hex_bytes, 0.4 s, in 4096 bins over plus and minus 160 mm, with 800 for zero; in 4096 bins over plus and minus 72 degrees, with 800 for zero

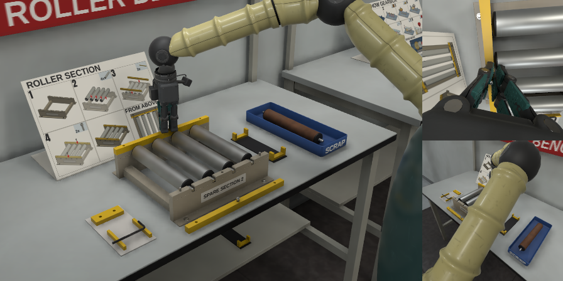R -133 668 1351, 1 100 0, 33 0 -94, 8. Camera 783, 0 47 88, 100 1 0

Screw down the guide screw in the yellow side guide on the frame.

8018008008057FF816CA5
